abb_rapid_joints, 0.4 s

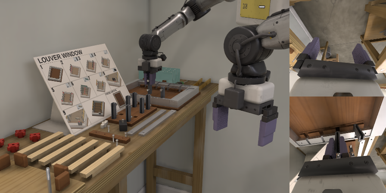R joints 27 74 -61 112 63 -67 -18, 358 -424 102, 0 0 -100, -83 55 0, 14. L joints 36 92 -70 136 65 -66 85, 267 403 198, 0 0 -100, -58 82 0, 94. Torso joints 584. Base. Camera 527 1003 453, -10 -95 -28, -99 10 0
T_ROB_R: MoveAbsJ [27.4,74.4,-60.8,112.0,63.2,-66.7,-17.5], vmax, fine, tool0;
T_ROB_R: g_MoveTo 13.6;
T_ROB_L: MoveAbsJ [35.9,92.0,-69.7,136.5,65.2,-66.2,85.4], vmax, fine, tool0;
T_ROB_L: g_MoveTo 94.0;
Set_torso [583.7];
Set_base [0.0,0.0,0.0];

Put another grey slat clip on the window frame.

T_ROB_R: MoveAbsJ [26.9,73.6,-61.1,110.9,62.4,-66.0,-17.6], vmax, fine, tool0;
T_ROB_R: g_MoveTo 8.7;
Set_base [0.1,0.1,0.0];
